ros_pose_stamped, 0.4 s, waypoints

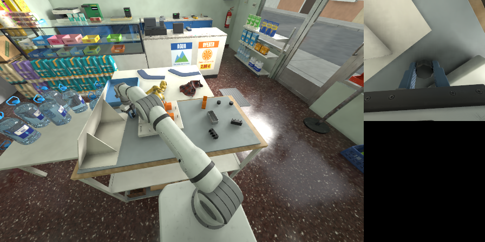R 697 382 31, 0 0 -100, 82 -57 0, 31. Base. Camera 2 136 678, 66 -12 -75, -18 -98 0
pose: {position: {x: 0.6971, y: 0.3815, z: 0.0309}, orientation: {x: 0.887, y: 0.461, z: -0.002, w: 0.000}}
gripper: {position: 0.0308}
base: {forward: 0.0000, left: 0.0000, turn_left: 0.000}

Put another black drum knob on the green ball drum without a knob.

pose: {position: {x: 0.6979, y: 0.3550, z: 0.1189}, orientation: {x: 0.778, y: 0.628, z: 0.000, w: 0.000}}
gripper: {position: 0.0165}
base: {forward: 0.0000, left: 0.0000, turn_left: 0.001}
